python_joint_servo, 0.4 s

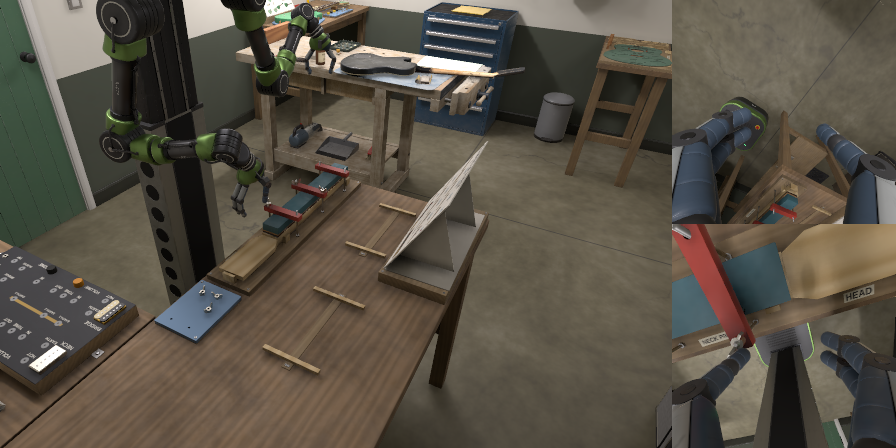R joints -12 -24 127 36 -85 116, 312 -105 981, 0 0 -100, -21 -98 0, 77, tips 0 -46 145, 12 48 147, -12 48 146. L joints 98 19 110 39 -108 131, 78 700 1148, 0 0 -100, 87 50 0, 71, tips 0 45 145, 12 -43 146, -12 -44 146. Torso joints 782. Base. Camera 1129 -1088 1787, -39 72 -57, 88 48 2
right.servo_j([-0.208, -0.423, 2.215, 0.632, -1.487, 2.032])
right.gripper.move(0.077)
right.move_thumb(0.000, -0.046, 0.145)
right.move_index(0.012, 0.048, 0.147)
right.move_middle(-0.012, 0.048, 0.146)
left.servo_j([1.713, 0.336, 1.927, 0.675, -1.878, 2.288])
left.gripper.move(0.071)
left.move_thumb(0.000, 0.045, 0.145)
left.move_index(0.012, -0.043, 0.146)
left.move_middle(-0.012, -0.044, 0.146)
torso.move(0.782)
base.move(0.000, 0.000, 0.000)

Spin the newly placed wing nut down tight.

right.servo_j([-0.236, -0.391, 2.192, 0.624, -1.476, 2.058])
right.gripper.move(0.084)
right.move_thumb(0.000, -0.053, 0.145)
right.move_middle(-0.012, 0.049, 0.146)
left.servo_j([1.712, 0.336, 1.927, 0.675, -1.878, 2.289])
left.move_thumb(0.000, 0.046, 0.145)
left.move_middle(-0.012, -0.043, 0.146)
